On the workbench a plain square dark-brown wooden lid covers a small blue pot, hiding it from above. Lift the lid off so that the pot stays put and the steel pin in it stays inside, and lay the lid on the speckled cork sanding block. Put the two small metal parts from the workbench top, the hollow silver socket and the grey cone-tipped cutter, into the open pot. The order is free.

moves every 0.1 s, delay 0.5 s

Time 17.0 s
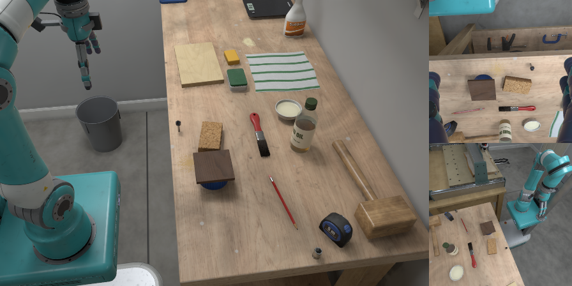C548 R429621411500600500486500599106t500437622i510562623m490562623e406591356

hold
R504504499
R510510497
R519518495
R528525493
R534530493
R537533493
R537535493
R536535493
R536535493
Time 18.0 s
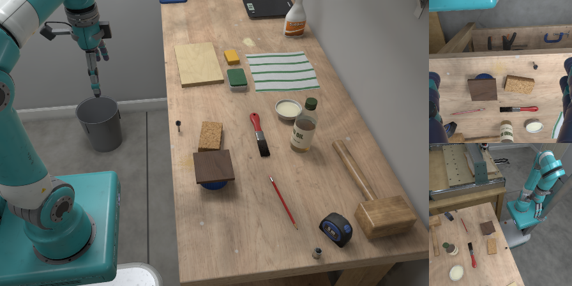C548 R437628409500600500486500599106t500437622i510562623m490562623e406591355

R538535492
R539534491
R537533491
R536533492
R537534493
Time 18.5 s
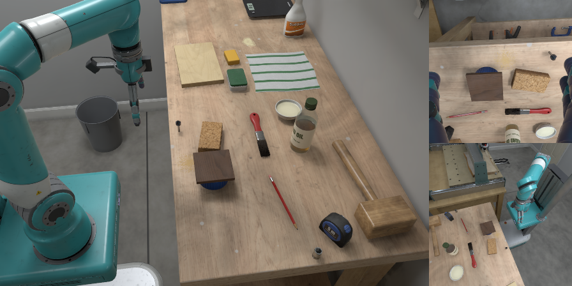C548 R455646406499600500487500599106t500437622i510562623m490562623e410592359

R537533493
R536531493
R530525494
R521519495
R512511497
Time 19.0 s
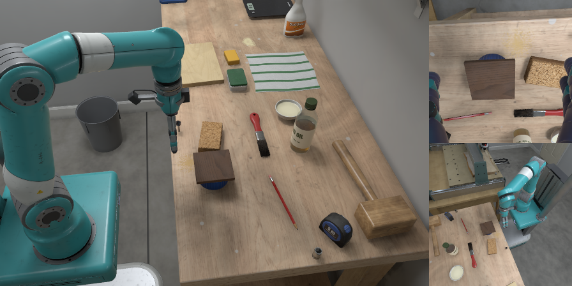C548 R475664402499600500487500599106t500437622i510562623m490562623e422594365

hold
hold
hold
R505505502
R511512503
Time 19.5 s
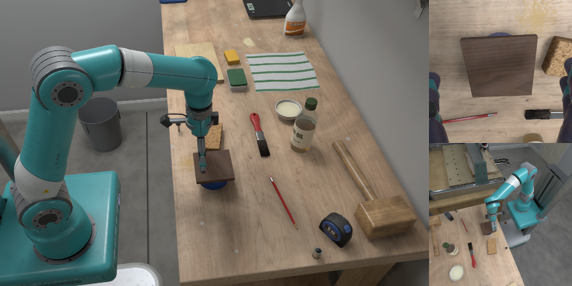C548 R488676399499600500487500599106t500437622i510562623m490562623e434598369

R516519502
R517523501
R512523501
R507521501
R503518500
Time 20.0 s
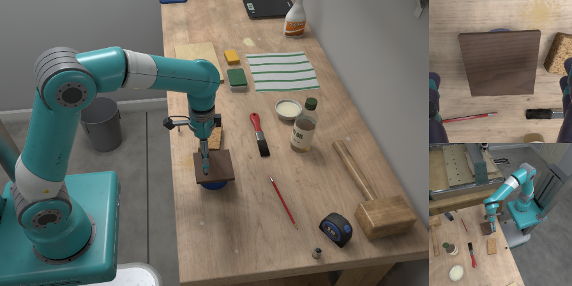C548 R491678399500600500487500599106t500437622i510562623m490562623e436600370

R500514499
R499508499
hold
hold
hold
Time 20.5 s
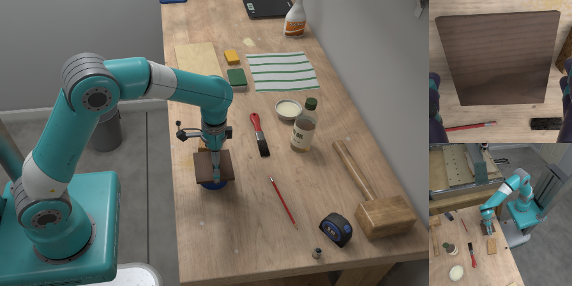C548 R496690400500600500487500599106t500437622i510562623m490562623e443604373

Rt500505500i500495500m500495500
hold
Ri500496500m500496500
Rt500504500i500496500m500496500
Rt500504500i500496500m500496500
Ri500496500m500496500
Rt500501500i500499500m500499500
Rt500507502i500496501m500496501
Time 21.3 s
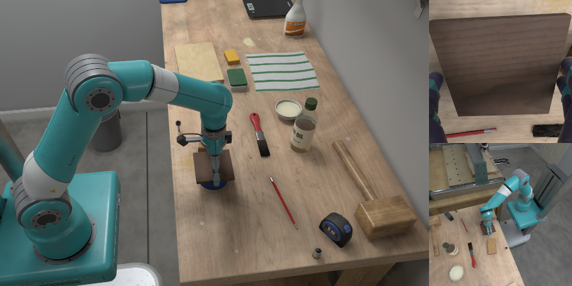C548 R496692399500600500486500599102t500441622i510557624m490557624e444604373

Rt500513503i500491502m500491502
Rt500515503i500489502m500489502
Rt500516502i500487502m500487502
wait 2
R500492501
R500484503500499500500
R500479510500494500500
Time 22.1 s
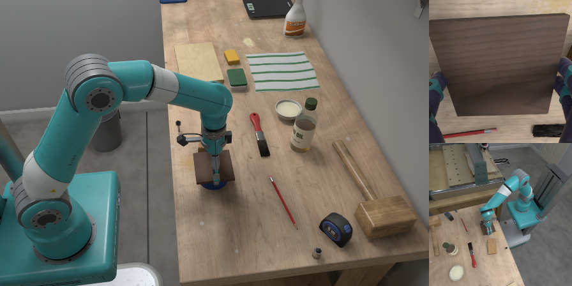C548 R496692399500600500486500599095t500445623i510554623m490554623e444604373

R500478518500489500500
R500484524500485500500
R499493527500482500500
R498500529500481500500
R497502530500481500500
R498502528501481500500
R498502526501481500500
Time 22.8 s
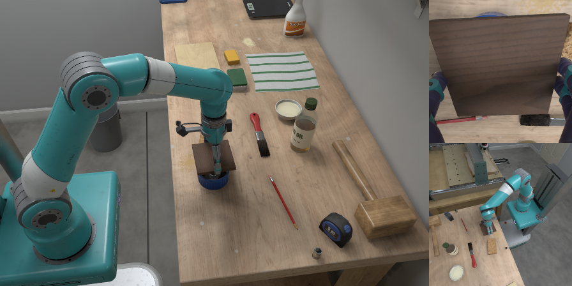C548 R496683405500600500476500597095t500445623i510554623m490554623e442604375

R498503525500481500500
R497505525500481500500
R498512523501482500500
R500519519501483500500
R501523513500488500500
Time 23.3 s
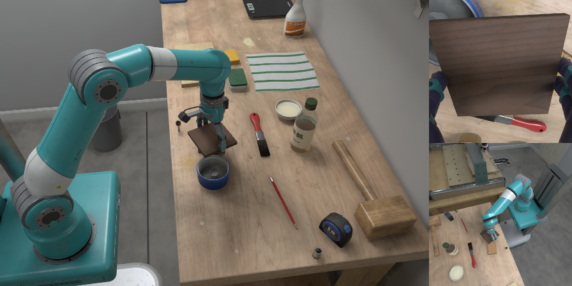C548 R495683420500600500445500583095t500445623i510554623m490554623e444608383

R501522507500493500500
R500518503
R499513502
hold
R500502500
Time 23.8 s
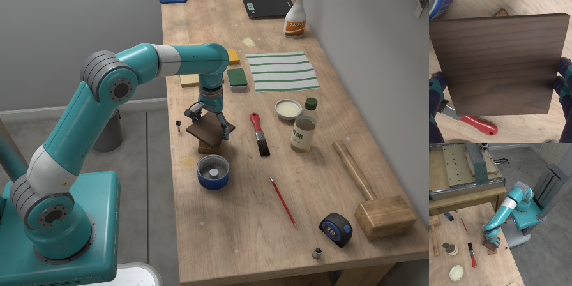C548 R494689431500600500421500561095t500445623i510554623m490554623e447615390

hold
hold
R500501500t500512502i500491502m500491502
R500500500t500504501i500497501m500497501
R500499501t500499500i500501500m500501500
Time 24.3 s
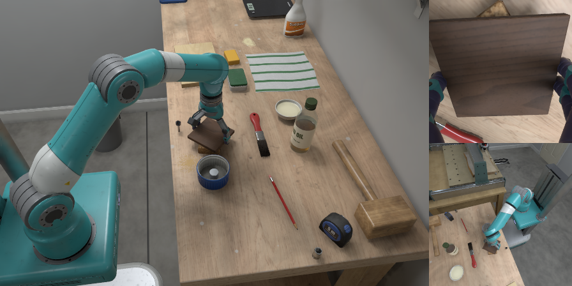C548 R494696433500600500418500558095t500444622i510554623m490554623e448617392

R500498501t500498500i500502500m500502500
R500491501t500497500i500503500m500503500
R500482499t500496500i500504500m500504500
R502472495t500494500i500506500m500506500
R506467488501502499500t500496500
R513474475502503499500
R520485462502505498500
R525495456503507498500
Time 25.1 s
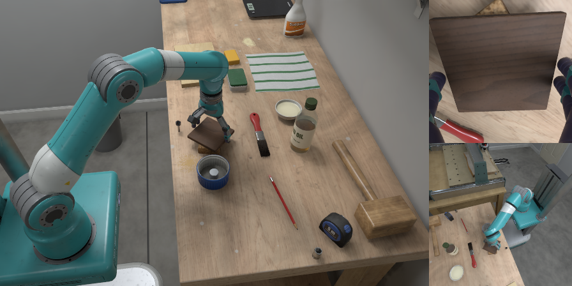C548 R494692433500600500418500558103t500440622i510558623m490558623e447616391

R528501454503508497500
R529503453503508497500
R529502452503508496500
R529503452503508496500
R529504453503508496500
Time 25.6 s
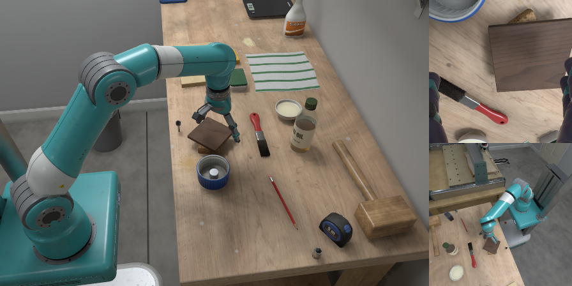C548 R502681419503600504423500563106t500436622i510563623m490563623e447610381

R529505453503509496500
R529504453503509496500
R529502454503508495500
R530502455502508495500
R529503455502508495500
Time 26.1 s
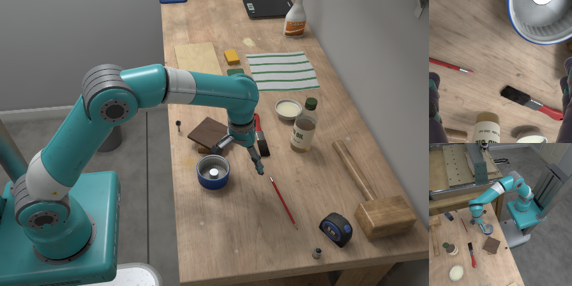C548 R517683394510599509433499574106t500436622i510563623m490563623e452609369

R529504454502508495500
R527504454502508495500
R526503453502508495500
R525502456502507496500
R524501460501505497500
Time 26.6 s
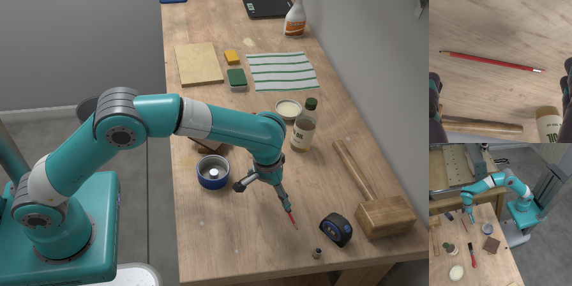C548 R533685370519597513445500583106t500436622i510563623m490563623e459613358

R520502469500503498500
R514502479
R507501490500501499500
R502500497
hold
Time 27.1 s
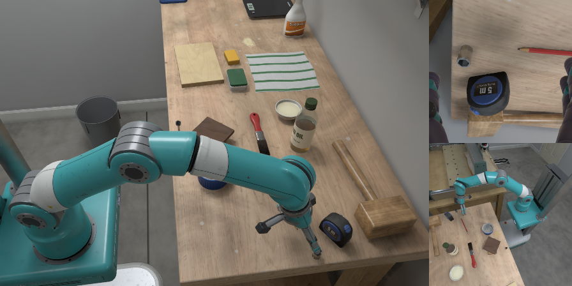C548 R547686346527595514456500590106t500436622i510563623m490563623e467624347

hold
R504506501t500504500i500496500m500496500
R508513502t500512500i500488500m500488500
R510518503t500512500
R508519503t500510499i500490499m500490499
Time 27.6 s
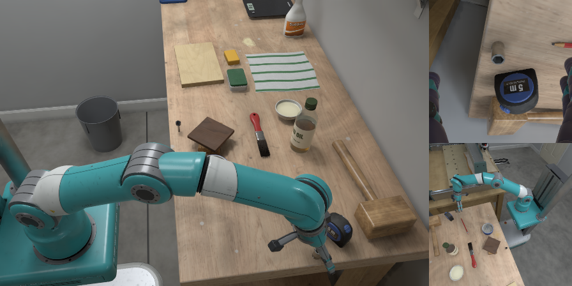C548 R550686341528595513457500590106t500436622i510563623m490563623e470629344

R507518504t500507499i500490499m500490499
R506516504t500506500i500489500m500489500
R505514503t500505500i500488500m500488500
R504512502t500506500i500488500m500488500
Rt500507500i500488500m500488500
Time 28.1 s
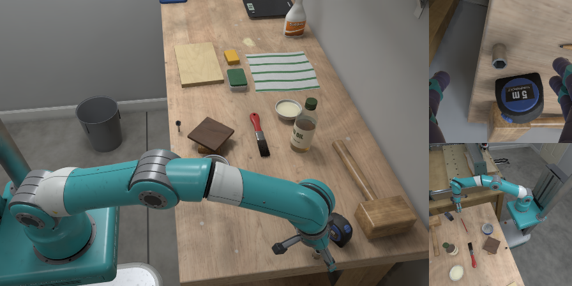C548 R554693342528595513457500590087t500449622i510550624m490550623e473635344

R501502500t500508500i500488500m500488500
Rt500509500i500489500m500489500
Rt500509500i500495500m500495500
Rt500509500i500495500m500495500
Rt500511500
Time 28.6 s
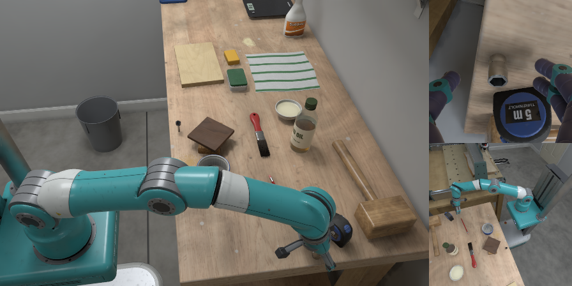C548 R556700343528595513457500590061t500458622i510533623m490533623e475640345

R500500500t500503499i500495499m500495499
Rt500503500i500499500m500499500
Rt500502500i500499500m500499500
Ri500497500m500497500
Rt500505500i500495500m500495500
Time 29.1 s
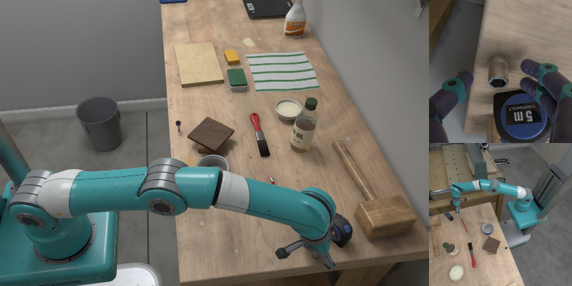C548 R556700343528595513457500590038t500471622i510523623m490523623e475640345

Rt500505500
Rt500505500i500495500m500495500
Rt500505500i500495500m500495500
Rt500505500i500495500m500495500
Rt500505500i500495500m500495500
Rt500505500i500495500m500495500
Rt500505500i500495500m500495500
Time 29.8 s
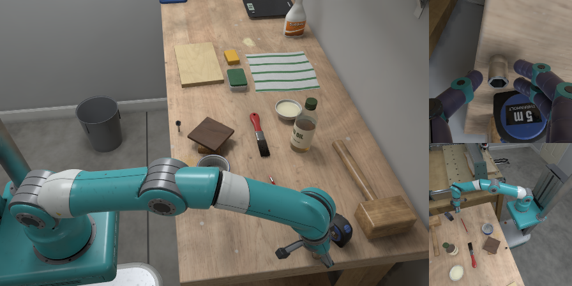C548 R556700343528595513457500590024t500478622i510517623m490517623e475640345

Rt500499500i500500499m500495500
Rt500503499i500498499m500498499
Rt500507497i500495498m500496498
Rt500510496i500494498
Rt500507497i500495498
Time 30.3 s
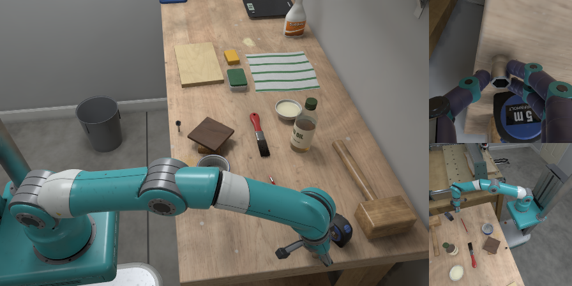C548 R556700343528595513457500590012t500484622i510511623m490511623e475640345

R500499500i500494498m500496498
R501493500t500506498
R500485500
R497475502500499500500
R493466506500498500500
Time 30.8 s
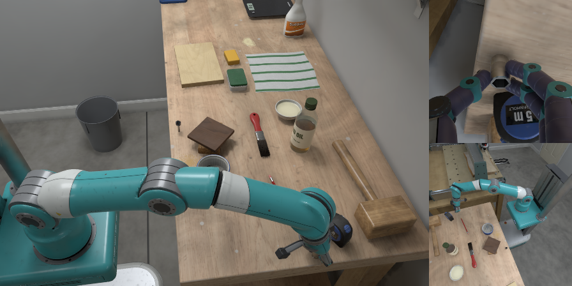C548 R556700343528595513457500590010t500485622i510511623m490510623e475640345

R486466515500495500500
R478471524500492500500
R470484532500491501500
R465495536500490501500t500507498i500493498m500496499
R463499536500490501500t500508497i500492497m500495498
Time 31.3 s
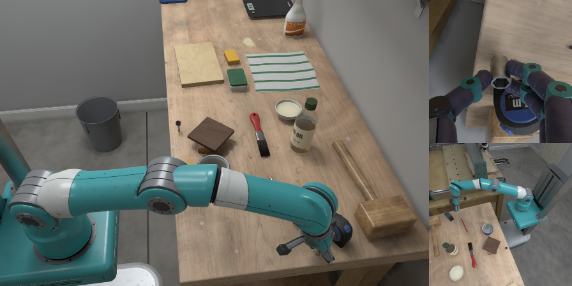C548 R555692344528595514456500590010t500485622i510511623m490509623e474636345

R462498534500490500500t500509497
R462498535500490501500
R463499537500490501500
R465500537501490501500t500508497i500491497
R465500537501490501500
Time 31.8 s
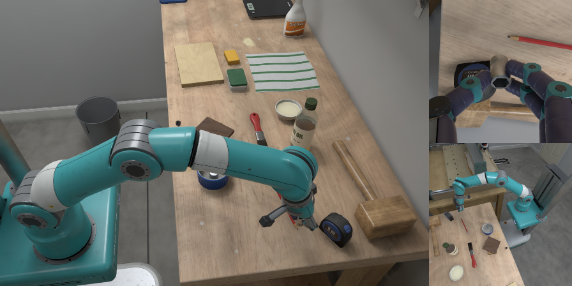C548 R541682358526595517444500583010t500486622i510511623m490509623e460615353

R464500537500489501500
R463499538500489501500
R464500538500491501500
R468501536501492501500
R474503529501494501500
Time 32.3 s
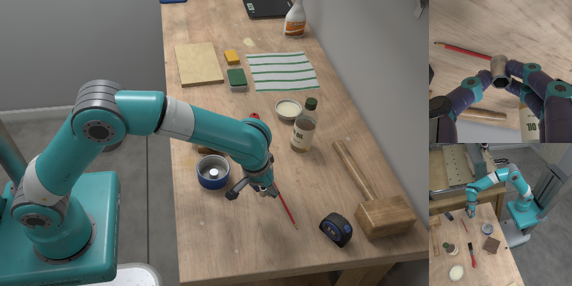C548 R522682377523595522430501571010t500486622i510511623m490509623e447604359

R481504521500496501500
R487506513t500507498i500492497m500496499
R491508508t500505498i500493497m500497499
R495506503
hold
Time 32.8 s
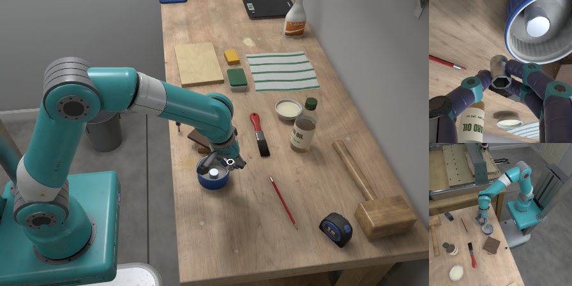C548 R504682397518595525419500558009t500486622i510511623m490509623e437599365

hold
hold
R500508500
R500515500
R500519500
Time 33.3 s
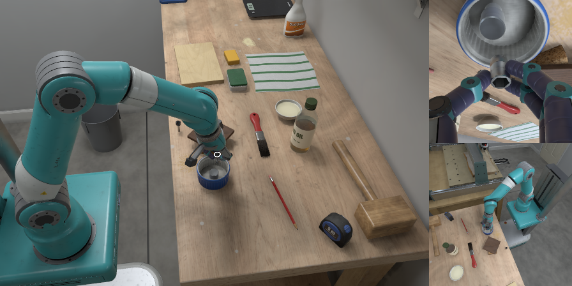C548 R498685402517595525418500557010t500485622i510511623m490509623e435598366

R501518499
R500515499
R500511499
R499509499
R499508499
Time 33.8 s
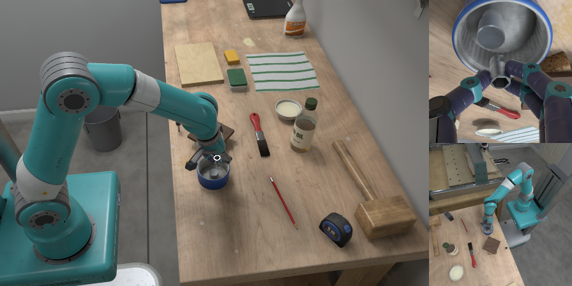C548 R498690402517595525418500557010t500485622i510511623m490509623e438600367

R500505500
hold
hold
hold
R500499500t500503499i500497499m500499500
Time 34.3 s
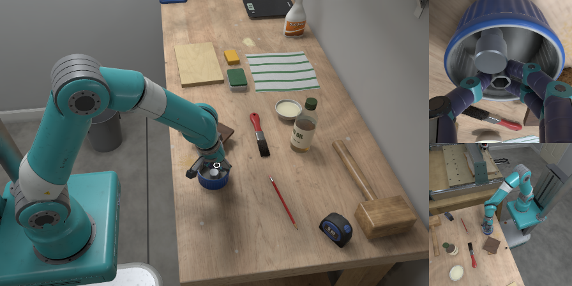C548 R498696402517595525418500557010t500485622i510511623m490509623e441601368

R500498500t500501500i500499500m500499500
R500498500t500498500i500501500m500502500
R500497500i500501500
R500493501
R500486501
R499478501500502500500
R497471503499504501500t500502500i500502500m500503500
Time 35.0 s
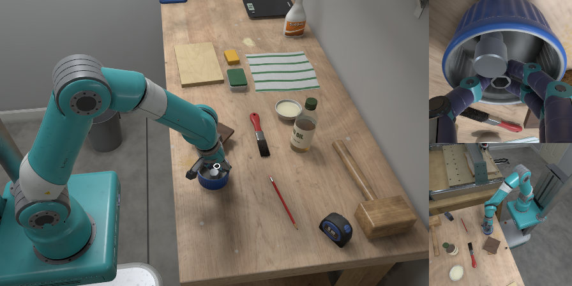C548 R498696402517595525418500557012t500484622i510512624m490510623e441601368

R493471509498509502500
R490476515497514503500t500501500m500503500
R487484521496517503500
R485492523496517503500
R484499523497517504500
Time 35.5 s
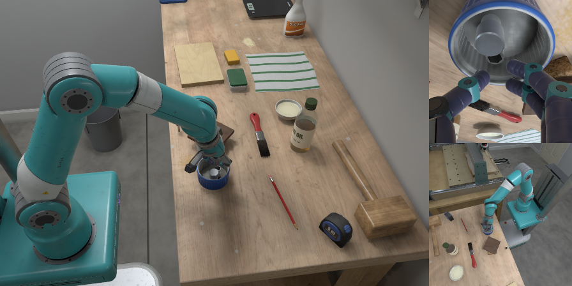C548 R498687402518595524419500559014t500483622i510513624m490511623e436599367

R484501522498518505500
R484502521498518505500
R484502521498517505500
R484502523498517505500
R485501524498517505500
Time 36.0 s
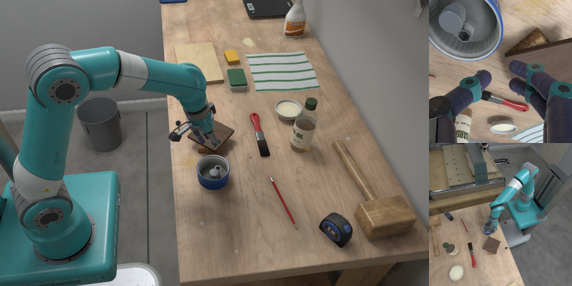C548 R491680413518598513439501579015t500485622i510514624m490514623e431598371

R485501524498518505500
R484500523499518505500
R483500522500517505500
R483501523500517505500
R483501524500517505500
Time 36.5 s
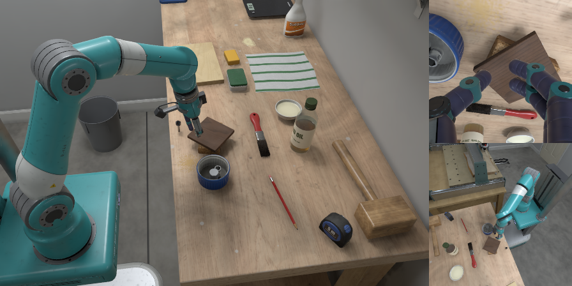C548 R482681424512599504467500595015t500485622i510514624m490514623e431600379

R483502525500515505500
R484502522501510504500
R488501518501506502500
R493501510
hold
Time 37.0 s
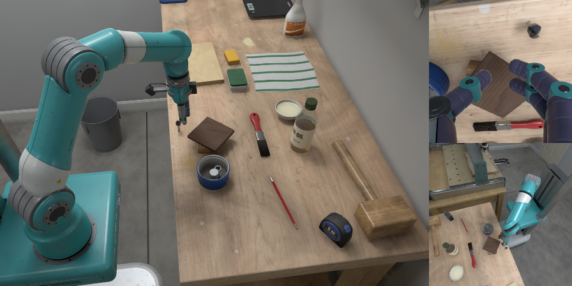C548 R473681436504600499499501600015t500485622i510514624m490514623e432604387

R500500500
hold
R501501500t500496500i500505499m500505500
R502507500t500492500i500508499m500508500
R502514500i500507500
